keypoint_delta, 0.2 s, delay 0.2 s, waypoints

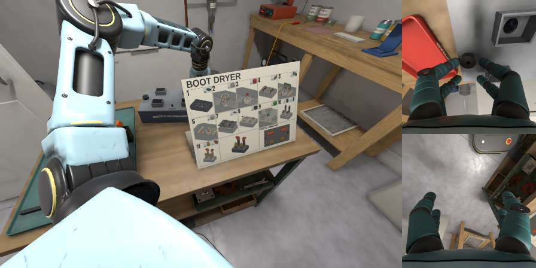R 414 289 -9, 0 100 0, -74 0 67, 112, tips 19 -66 131, 19 66 131, -19 66 131, -19 -66 131. L -3 371 597, 1 97 25, -100 0 4, 31, tips 19 24 130, 19 -23 130, -19 -22 130, -19 23 130. Base. Head 42 48. Camera 473, 0 75 67, 100 0 0

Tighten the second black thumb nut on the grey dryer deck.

R500499500 L499502500505500500496500500t500495501i500499501m500505500r500496501 B501500500
